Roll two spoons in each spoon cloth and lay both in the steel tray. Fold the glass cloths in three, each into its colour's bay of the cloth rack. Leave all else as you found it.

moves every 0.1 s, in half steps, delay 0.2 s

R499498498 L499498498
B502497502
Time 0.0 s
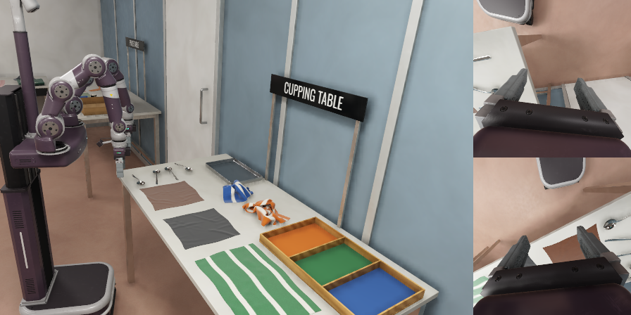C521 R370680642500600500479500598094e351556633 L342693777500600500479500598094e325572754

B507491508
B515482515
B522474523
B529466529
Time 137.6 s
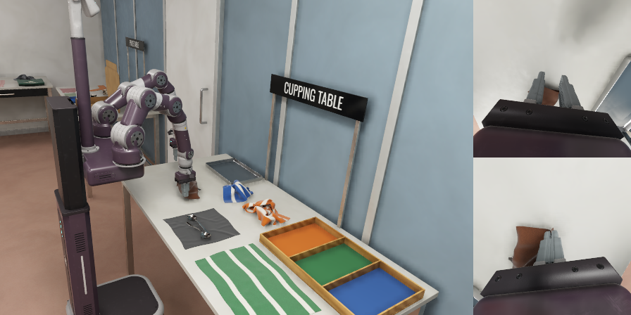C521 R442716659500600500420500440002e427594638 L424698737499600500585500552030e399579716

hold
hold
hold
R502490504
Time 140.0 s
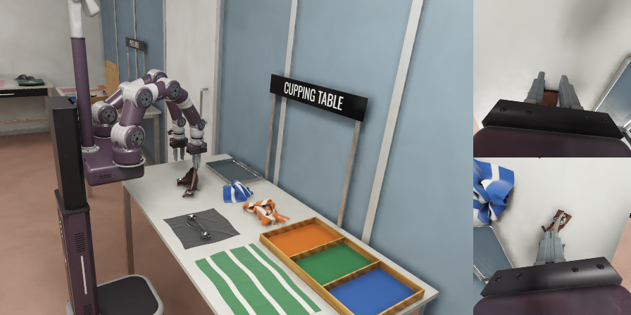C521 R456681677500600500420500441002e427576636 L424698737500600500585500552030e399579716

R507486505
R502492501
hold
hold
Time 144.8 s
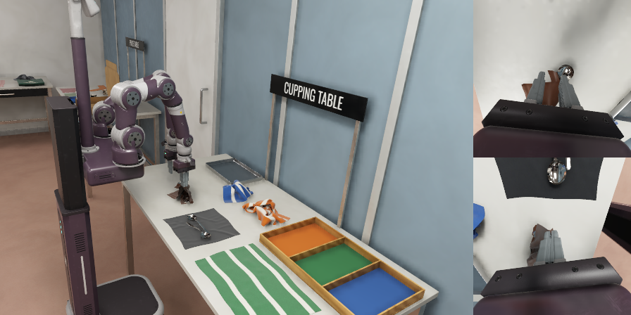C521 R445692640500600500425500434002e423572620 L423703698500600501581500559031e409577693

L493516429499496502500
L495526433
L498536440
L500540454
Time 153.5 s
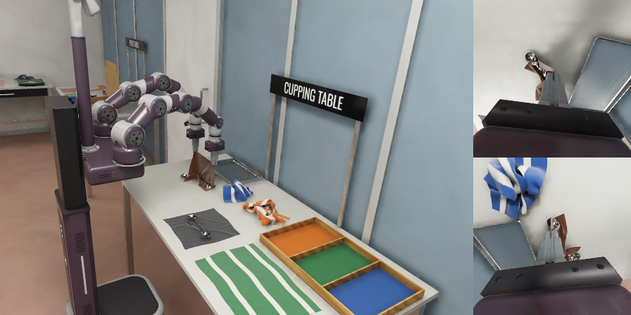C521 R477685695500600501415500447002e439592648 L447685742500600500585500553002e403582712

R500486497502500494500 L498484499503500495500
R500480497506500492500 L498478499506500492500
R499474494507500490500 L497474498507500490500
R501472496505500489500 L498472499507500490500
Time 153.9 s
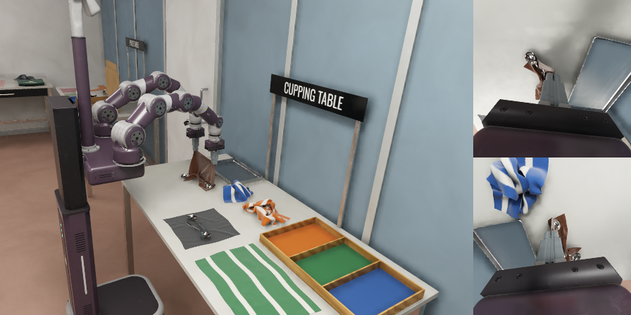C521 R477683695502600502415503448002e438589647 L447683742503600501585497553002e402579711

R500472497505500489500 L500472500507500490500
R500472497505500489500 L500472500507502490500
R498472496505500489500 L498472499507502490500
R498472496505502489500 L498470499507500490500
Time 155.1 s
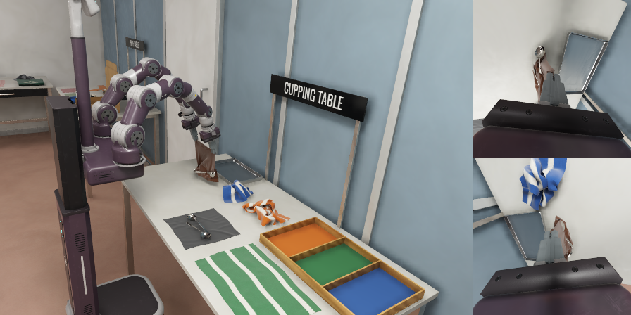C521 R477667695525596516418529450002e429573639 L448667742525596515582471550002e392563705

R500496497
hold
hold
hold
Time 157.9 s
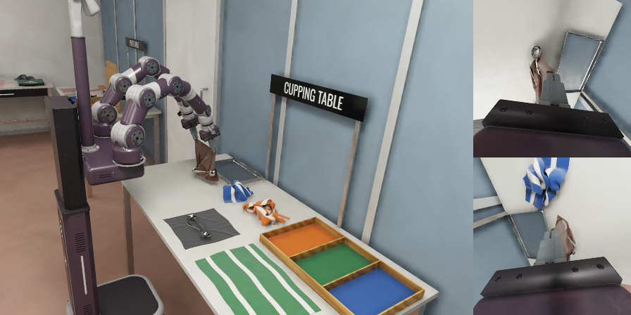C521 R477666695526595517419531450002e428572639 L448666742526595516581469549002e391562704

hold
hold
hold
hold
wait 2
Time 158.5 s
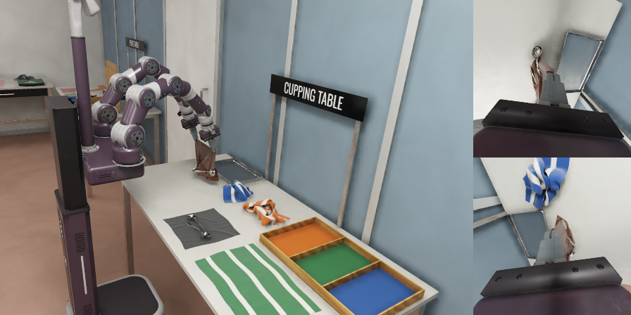C521 R477666695526595517419531450002e428572639 L448666742526595516581469549002e391562704

R489496488498500503500 L490494490499500504500
R479492478495500507500 L479490481497500508500
R469486468493500510500 L467486470495498511500
R457482460491500513500 L459482461492498514500
R455480456490500515500 L455480459491500516500
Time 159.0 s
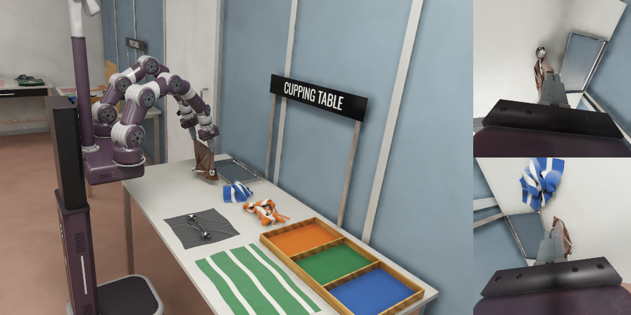C521 R473665691522597514418526449002e427569637 L444664739522597514582474551002e390560702

R455480456491500516500 L455478459490500515500
R457482457491500516500 L455480459490500515500
R458482456489500516500 L455482459491500516500
R457484457489500516500 L454484458491500516500
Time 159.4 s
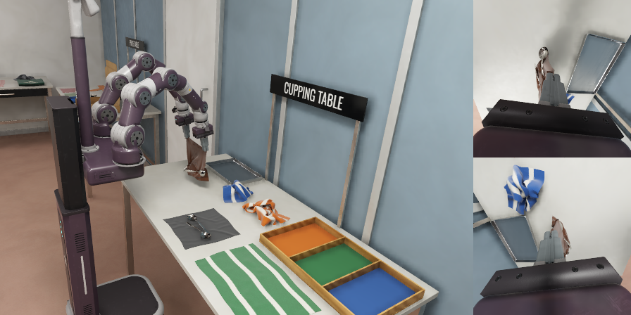C521 R463661681510599507415512448002e424564632 L433660729510599506584488552002e386555698

R455486456490500515500 L454486458491500516500
R454488458493500510500 L453490460494500513500
R454490458495500507500 L454492461
R454492458 L453492462498500503500
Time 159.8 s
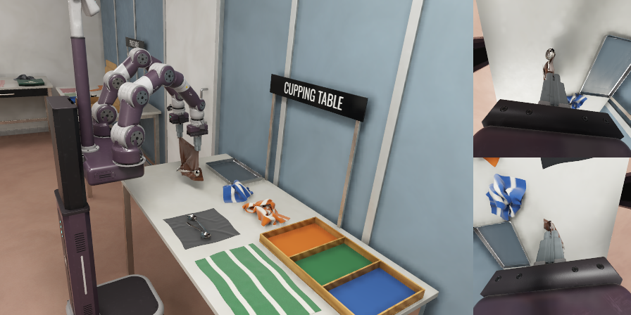C521 R454658673502600502415502448002e420559627 L425658721501600501585498553002e382551694

R454494461 L453492462
R453494462 L453494462
R453496462 L453496462
R454496461 L453498462
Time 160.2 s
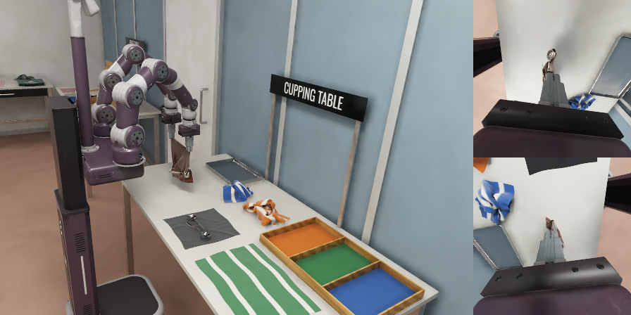C521 R444657665500600501415501448002e414554621 L415656713501600500585499553002e375547690

R454498461 L453498462
R453498462 L451496461
R454500461 L454498461
R461512465 L461510468
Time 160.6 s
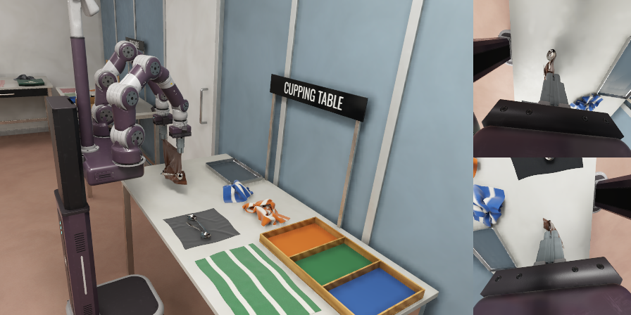C521 R435657657500600501415501448002e408551614 L406656705501600500585499553002e368543685

R471528475 L471526475
R492540490e522498535 L491538491e506504499
R513546506e520494531 L513546506e547522523
R527546517e533524543 L526546518e538510522
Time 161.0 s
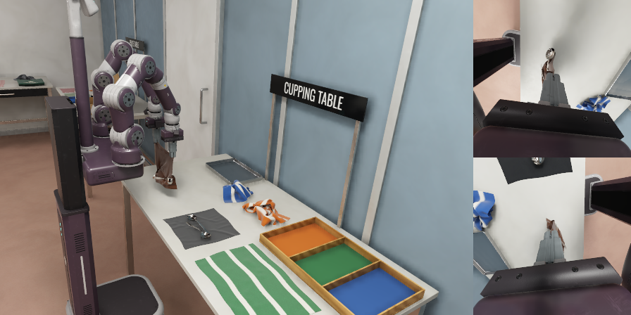C521 R429662652500600500415500448002e408550615 L400661699500600500585499553002e368545683

R535542520e520514527 L532542520e555530529
R535538520e535530537 L532540520e538514519
R536538518e520514524 L531540519e549532527
R533540519e535534534 L531540519e532518517
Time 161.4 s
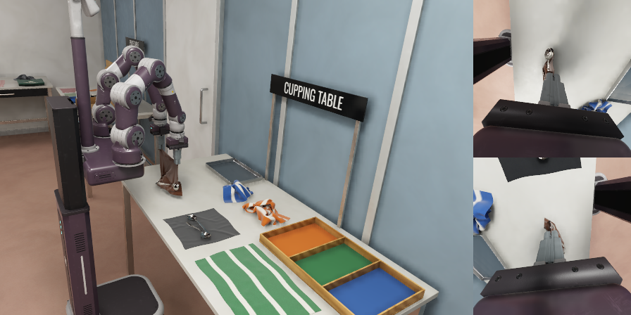C521 R436672656499600500415499448002e415556624 L407671704500600500585500553002e379551690

R535540520 L532536520e542536524
R535540520 L531538522e543536525
R533540519 L533540523e540538523
R533538519 L532540520e537540521
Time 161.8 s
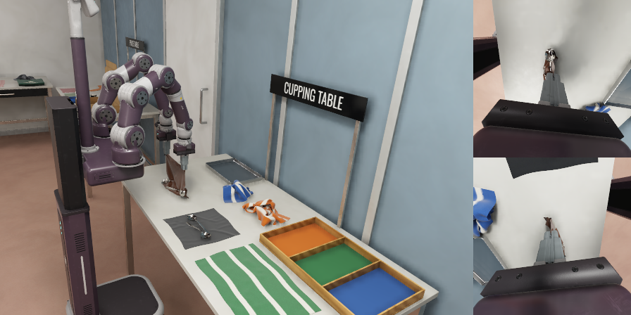C521 R444681661499600500415499448002e423564632 L414680708500600500585501553002e389559695

R532536520 L532536520
R532536520 L534538521
R534534521 L534540521
R535536520 L534540521
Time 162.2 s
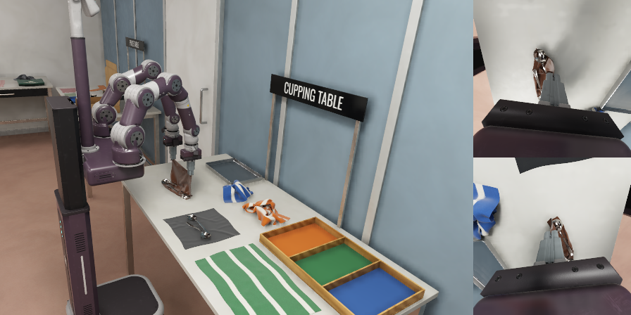C521 R451690666499600500415499448002e429573637 L422689713500600500585501553002e397568700

R535540517 L535538520
R533540519 L535538520
R533538519 L532538520
R535538520 L532538520
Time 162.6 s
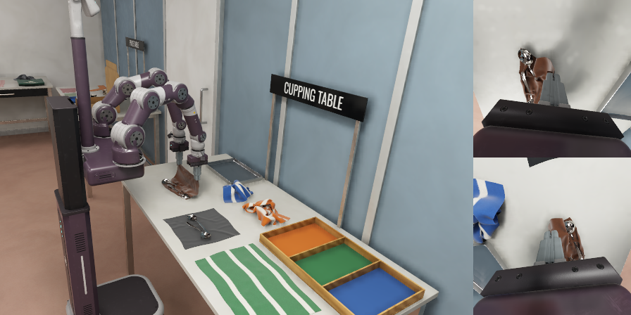C521 R459699671499600500415499448002e435583642 L430698718499600500585501553002e403578704

R533538519 L535538520
R535538517 L533538519
R536538515 L532538520
R535538517 L532538520
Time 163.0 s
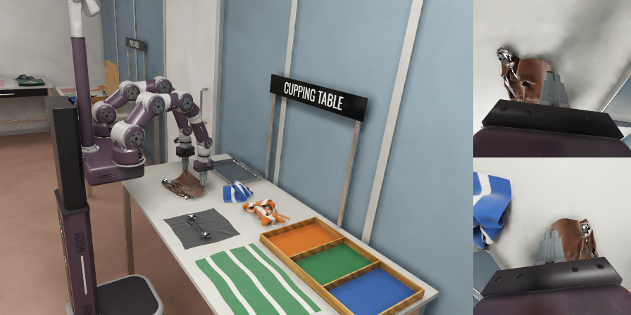C521 R467708675499600500415499448002e440593645 L437707723499600500585501553002e408589706

R535538517 L534536521
R536536518 L534536521
R533534519 L532534520
R531528519 L529526521
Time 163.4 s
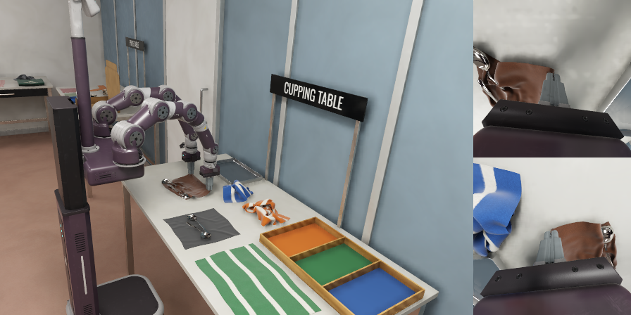C521 R475716680499600500415499448002e445605647 L445716728500600500585501553002e411600709

R529520518 L526516518
R524510512 L521510512
R515506506 L516504509
R508502503 L508500506
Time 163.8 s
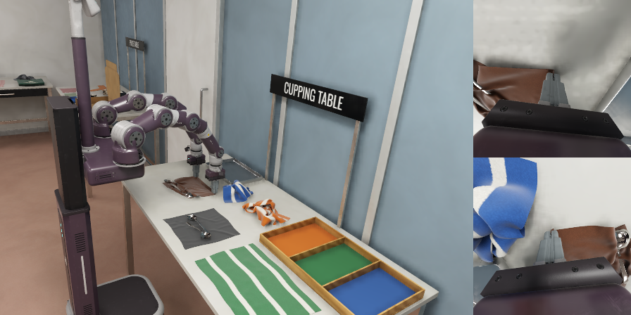C521 R481721684500600500415500448002e447615648 L452721732500600500585500553002e413609710

hold
hold
L498498499
L498498499500500500514
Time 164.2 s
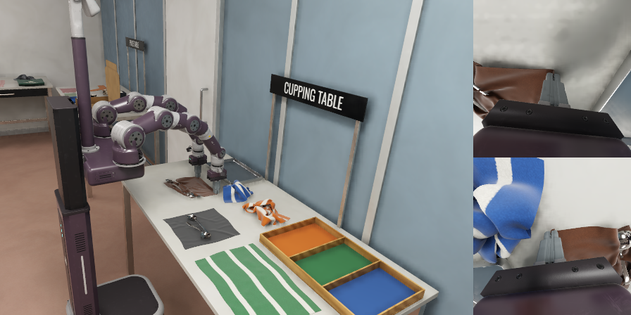C521 R482722684500600500415500448002e447616648 L452721732500600500585500553002e413610710

L498498499500500500510
L498498499500500500508
L498494499
L501488498
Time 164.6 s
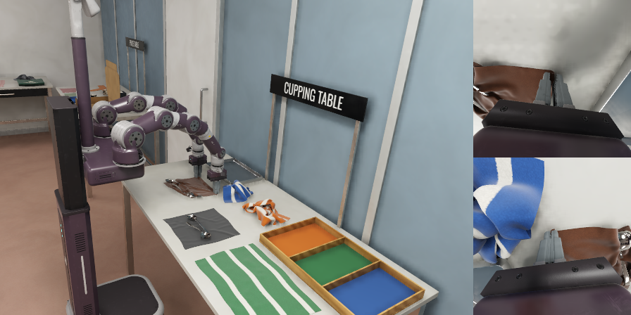C521 R482722684500600500415500448002e447616648 L452721732500600500585500553021e413610710

L501488498
hold
R500498497
hold
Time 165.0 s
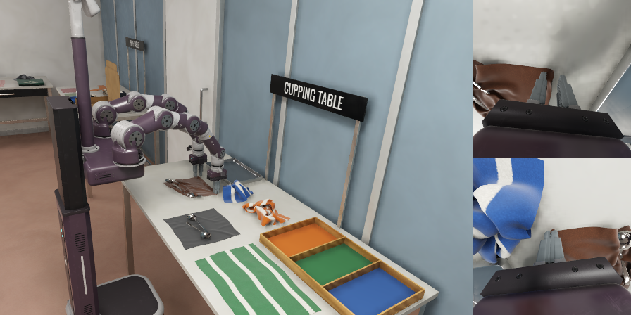C521 R482722684500600500415500448002e447616648 L453720732500600500585500553024e413609710

hold
L497484498500500500504
L495468497500500500511
L489454492
L478450487502498501507
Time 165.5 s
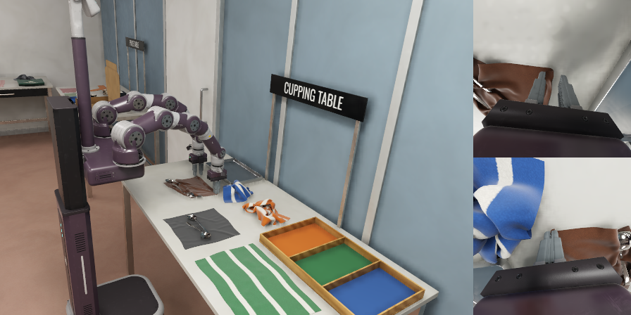C521 R482722684500600500415500448002e447616648 L452716732500600500585500553035e412606710

L463464479502486501500
L453482472499476502506
R498498499 L447496468499472502500
L441502466500472500505
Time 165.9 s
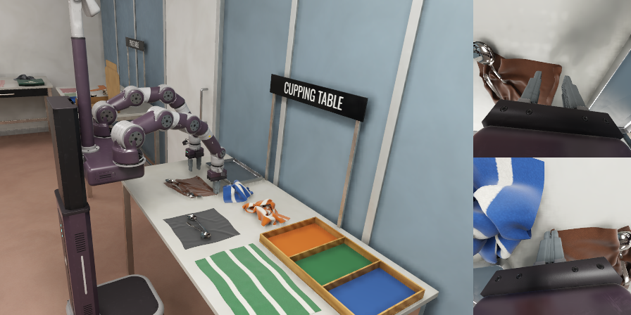C521 R482722684500600500415500448002e447616648 L445709728500600500580500561048e410594708

L439500465500474500500
L438498466499474502506
L438498466499474502500
L441500466500474500505
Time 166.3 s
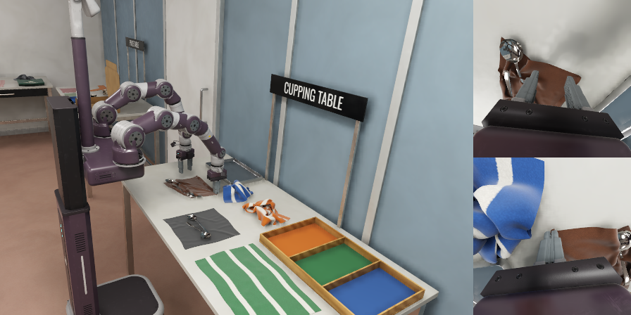C521 R482722684500600500415500448002e447616648 L432709721500600500565500576059e407588706

L446502469500474500500
L451506473499476502500
L459518479499486502500
L468526483
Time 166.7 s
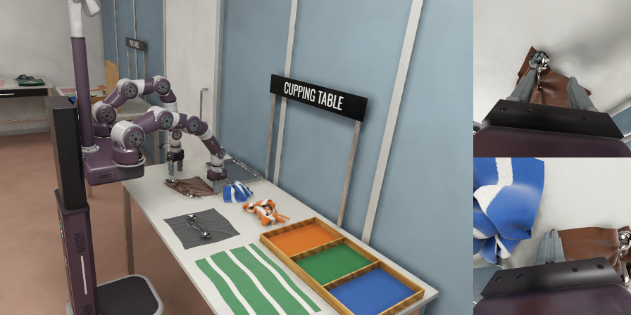C521 R482722684500600500415500448002e447616648 L420710714500600500548500587064e404585705

L479524488
L487518494
L493510495
hold
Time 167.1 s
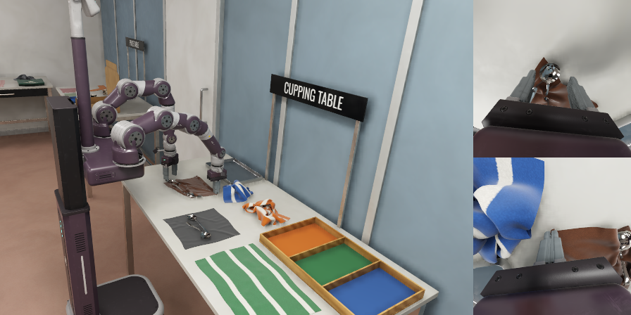C521 R482722684500600500415500448002e447616648 L415716711500600500547500588064e405589706

hold
hold
L498508499
L497516498500500500503
L497520498
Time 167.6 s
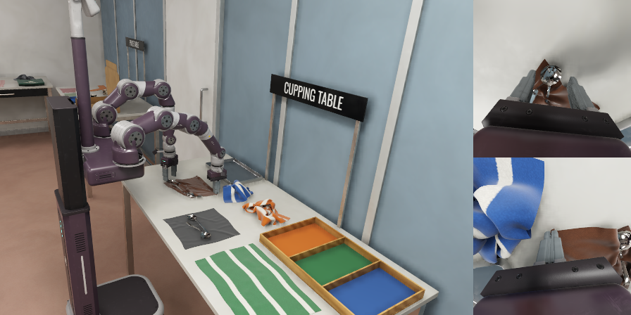C521 R482722684500600500415500448002e447616648 L415716711500600500547500588064e405591706

L497520498500500500496
L497516498
L498510499
L500504500
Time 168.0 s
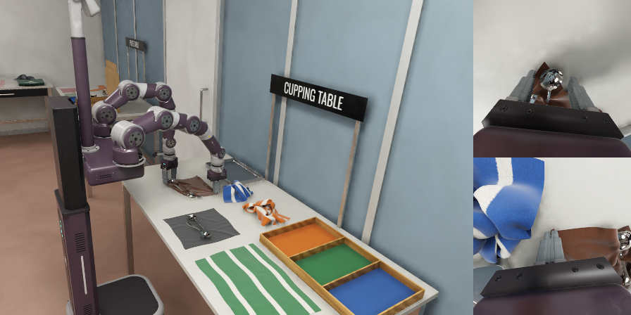C521 R482722684500600500415500448002e447616648 L415721711499600500547501588063e406595706

hold
hold
L500498497501500498493
hold
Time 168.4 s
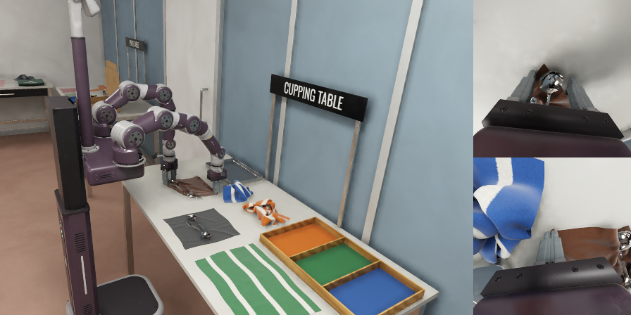C521 R482722684500600500415500448002e447616648 L415722711500600500547500588063e407596706

hold
hold
L498498499500500500493
hold
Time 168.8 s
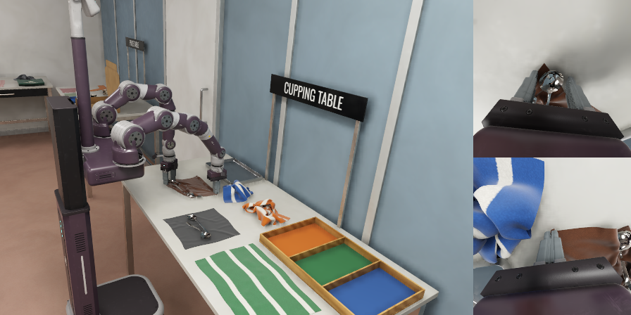C521 R482722684500600500415500448002e447616648 L415722711500600500547500588056e406596706

L498498499500500500497
L498498499500500500493
L498498499500500500493
hold
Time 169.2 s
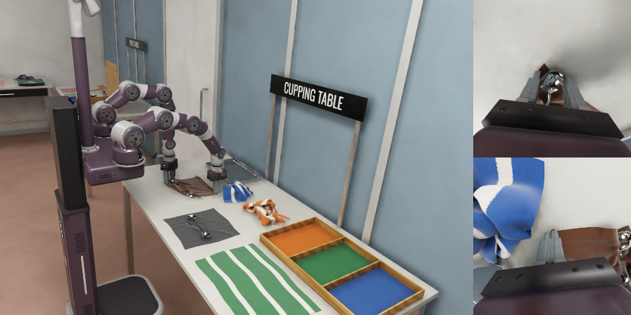C521 R482722684500600500415500448002e447616648 L415722711500600500547500588044e407596706

hold
L498500499500500500493
L498500499500500500504
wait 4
L494498501
L489496502
L484494506
L480492511
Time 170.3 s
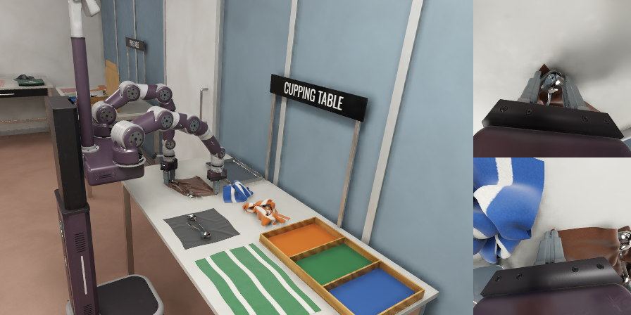C521 R482722684500600500415500448002e447616648 L414722711500600500547500588043e406595707

L479492512
L479494510
L479496510
L480496511
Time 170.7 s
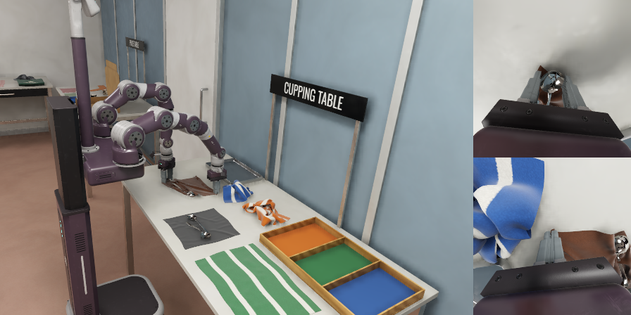C521 R482722684500600500415500448002e447616648 L410721714500600500547500588043e403594710

L479496510
L478496511
L478496511
L476496510
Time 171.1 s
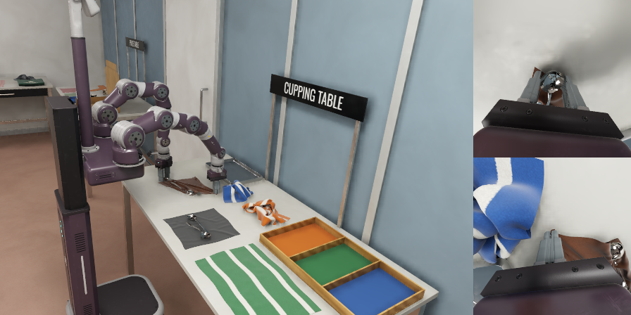C521 R482722684500600500415500448002e447616648 L405721716500600500547500588043e400594713

L476496510
L476496510
L477496508
L478496507502500501500
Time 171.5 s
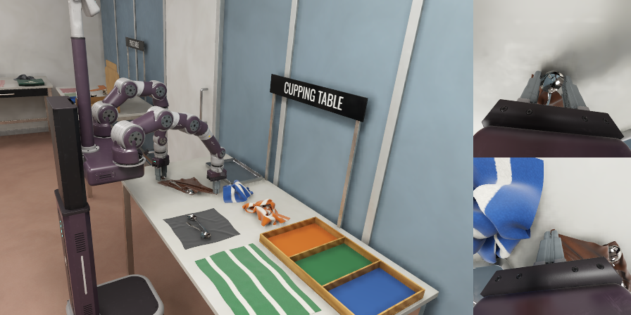C521 R482722684500600500415500448002e447616648 L401720719500600500547500588043e396593716

L480496508
L485496507
L489498505
L492498504
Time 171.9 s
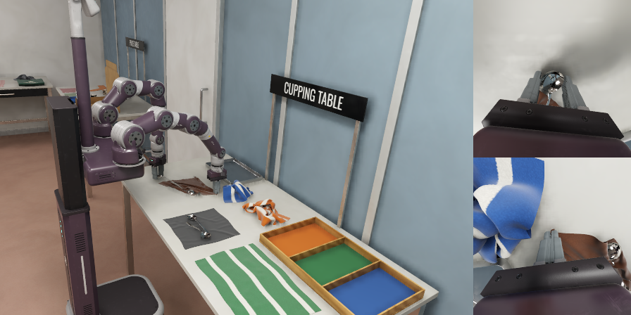C521 R482722684500600500415500448002e447616648 L396720721500600500547500588043e394593719

L494498501e462504471
Le464504468
Le464504468
Le464504468
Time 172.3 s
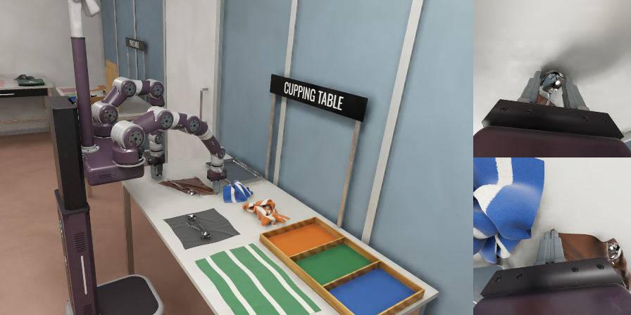C521 R482722684500600500415500448002e447616648 L395720722500600500547500588043e393593720

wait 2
L493498500
L488498504
L480496508
L476496510
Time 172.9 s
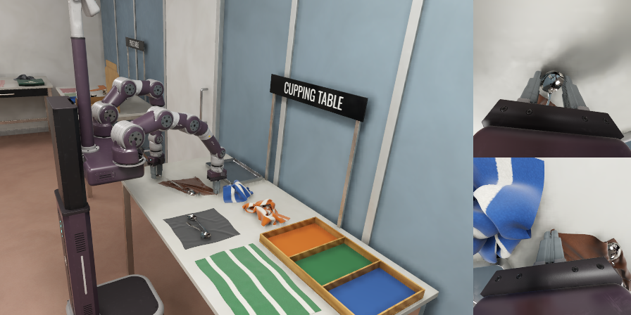C521 R482722684500600500415500448002e447616648 L394720722500600500547500588043e392593720

L475496512
L475498512
L473498510
L473498510
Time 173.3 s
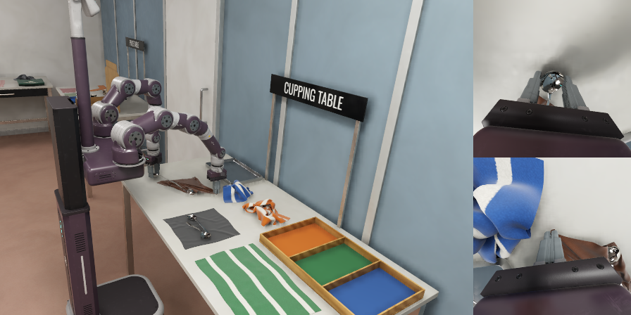C521 R482722684500600500415500448002e447616648 L389719725500600500547500588043e387592724

L472496512
L475496512
L479498510
L483498507
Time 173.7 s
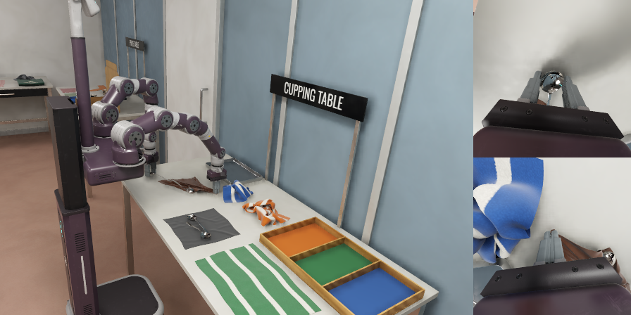C521 R482722684500600500415500448002e447616648 L383719728500600500547500588043e382592728

L487498505
L490498503
L494498501
hold
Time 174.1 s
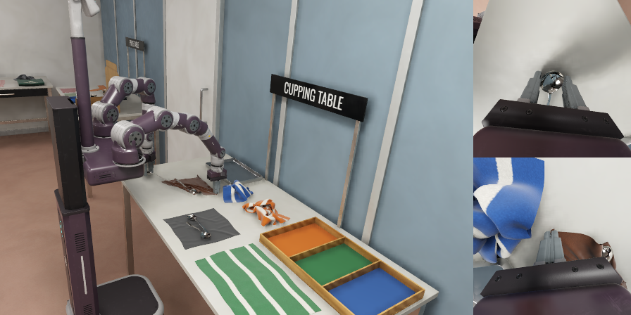C521 R482722684500600500415500448002e447616648 L380719730500600500547500588043e380592730

hold
hold
hold
hold
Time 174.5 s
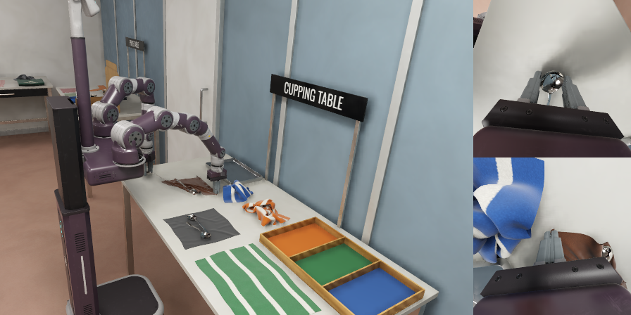C521 R482722684500600500415500448002e447616648 L379719730500600500547500588043e379592730

L501496496
hold
L500498497
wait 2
L493498503500506500490
L485496507500514500500
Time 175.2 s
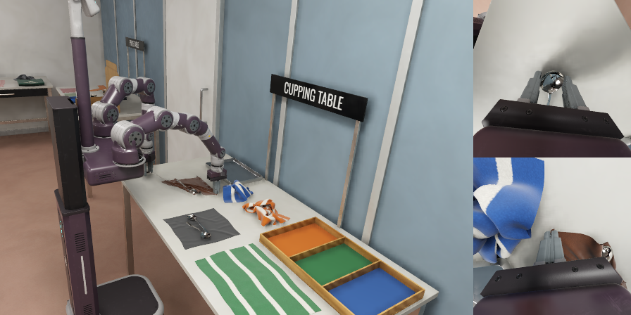C521 R482722684500600500415500448002e447616648 L380719730500600500547500588043e380592730

L478494514500524500500
L473492518500530500500
L473494518500532500500
L476496517500532500500
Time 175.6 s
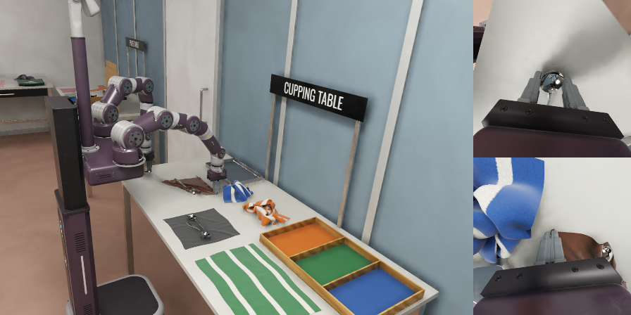C521 R482722684500600500415500448002e447616648 L376719732500600500559500581043e375591732

L479498517502532501500
L481500513502530501500
L483506510500520500500
L484512509500510500500
